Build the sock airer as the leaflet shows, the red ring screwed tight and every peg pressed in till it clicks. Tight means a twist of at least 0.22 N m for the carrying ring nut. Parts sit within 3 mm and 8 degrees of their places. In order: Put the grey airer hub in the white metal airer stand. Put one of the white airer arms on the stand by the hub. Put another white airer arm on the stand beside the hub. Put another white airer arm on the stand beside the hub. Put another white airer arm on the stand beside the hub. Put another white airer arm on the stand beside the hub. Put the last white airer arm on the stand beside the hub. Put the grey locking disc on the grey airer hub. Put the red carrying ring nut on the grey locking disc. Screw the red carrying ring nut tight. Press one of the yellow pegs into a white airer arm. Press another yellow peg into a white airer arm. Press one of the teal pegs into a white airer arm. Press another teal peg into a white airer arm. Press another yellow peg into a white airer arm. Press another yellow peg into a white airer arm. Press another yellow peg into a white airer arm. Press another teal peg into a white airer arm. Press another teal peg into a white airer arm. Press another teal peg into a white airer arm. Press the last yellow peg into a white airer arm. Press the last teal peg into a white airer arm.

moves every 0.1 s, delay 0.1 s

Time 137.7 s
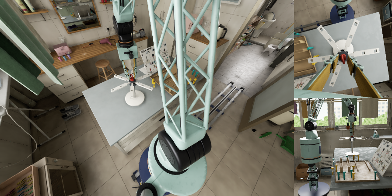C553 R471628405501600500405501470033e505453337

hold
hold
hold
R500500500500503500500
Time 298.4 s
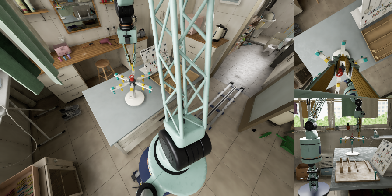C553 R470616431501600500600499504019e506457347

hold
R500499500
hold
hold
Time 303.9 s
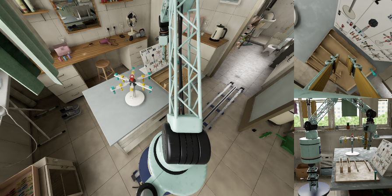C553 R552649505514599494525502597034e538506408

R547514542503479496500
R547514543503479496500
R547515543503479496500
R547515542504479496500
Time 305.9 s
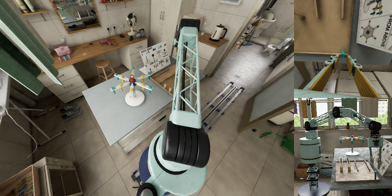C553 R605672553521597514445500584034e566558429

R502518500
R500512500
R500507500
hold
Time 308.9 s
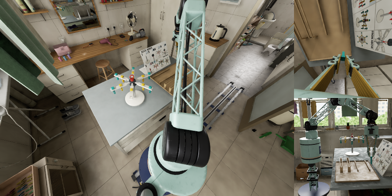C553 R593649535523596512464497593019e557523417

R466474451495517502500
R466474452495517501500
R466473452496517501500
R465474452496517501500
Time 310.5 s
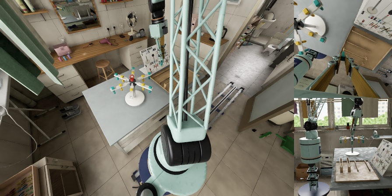C553 R531612446520597488559498581019e526462361

R462495449497517501500
R462497448497517502500
R462499448497517502500
R462500448497517502500
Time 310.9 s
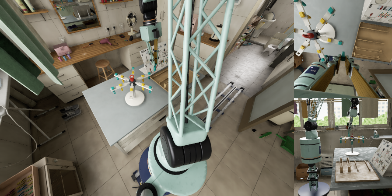C553 R515610423517597483578498563019e521454347

R461501449497517502500
R461501449497517502500
R461500448497516503500
R461500449497517503500
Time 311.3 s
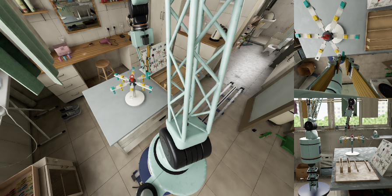C553 R501610402513597480590498544019e517449333

R462500449497517503500
R463501451498516503500
R465501454498515503500
R473506464497512503500
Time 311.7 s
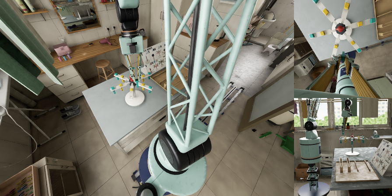C553 R484611379507597478598498521019e514445320

R481512476497509503500
R488516489
R495516496498502502500
R498511500
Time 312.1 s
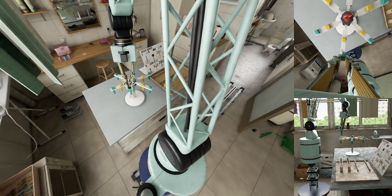C553 R474615364501597476600500505019e512444317

R499504501
hold
hold
hold
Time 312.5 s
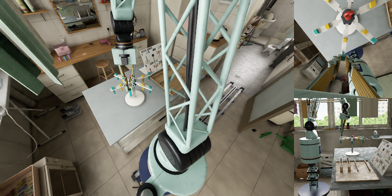C553 R474618364500597475600501504019e511445320

R499504501501500500500
R498507501
R498508501501500500500
R499507500
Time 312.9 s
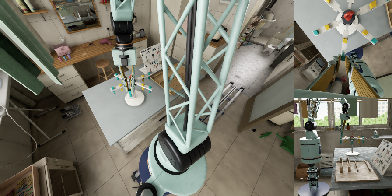C553 R473620364500597476600501504019e510446321

R500505500
hold
hold
hold
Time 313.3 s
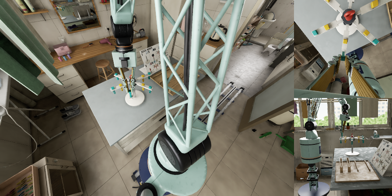C553 R473622364500597476600501504019e509446322

R500509500
R500519500
R499524501
R500523500
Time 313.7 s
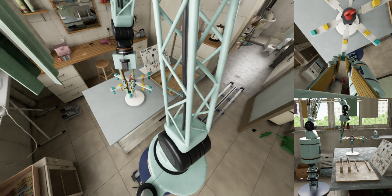C553 R473626364500597476600501504019e507448325

R500519500
R500514500
R500510500
R500508500
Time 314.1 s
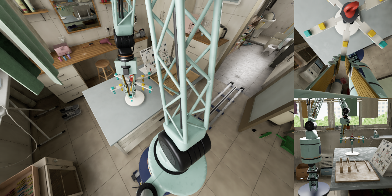C553 R473635364500597476600501504019e503451333

R500505500
hold
hold
R500502501
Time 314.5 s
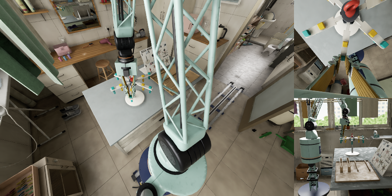C553 R473636364500597477600501504019e502451333

R500499501499499500514
R500499501500500500512
R500500501500500500500
hold
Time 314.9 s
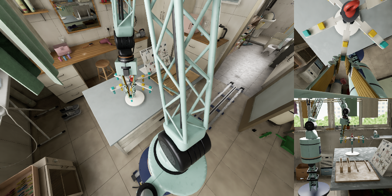C553 R473636364500597476600501504019e503451333

hold
R500500499
hold
hold
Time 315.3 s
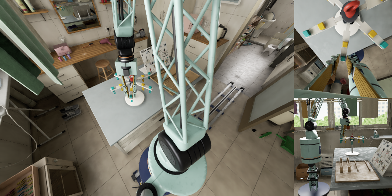C553 R473636364500597476600501504031e502452333

hold
R500489500
R501477499
R502467497
R503463496
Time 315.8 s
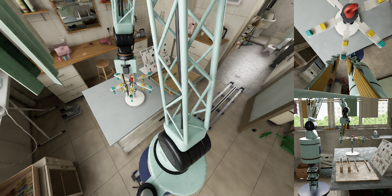C553 R473633364500597476600501504031e505449329

R506459491
R509456487
R509458487
R508464488
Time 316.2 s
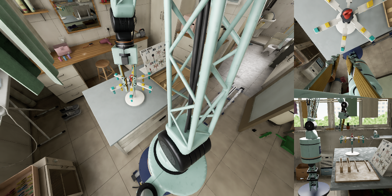C553 R476613360500597477600501504031e515442312

R506474490
R504483494
R502492497
R501498499
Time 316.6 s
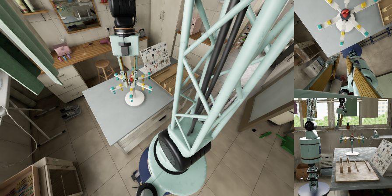C553 R478600356500597478600501504031e522439299

hold
hold
hold
hold
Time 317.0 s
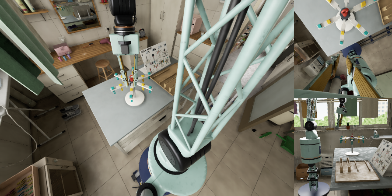C553 R479600356500597476600501504031e522439299

hold
hold
hold
hold
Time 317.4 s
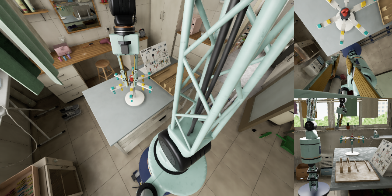C553 R479600356500597476600501504031e522439300

hold
hold
hold
hold
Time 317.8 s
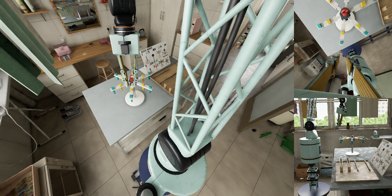C553 R479600356500597476600501504031e522439300

done
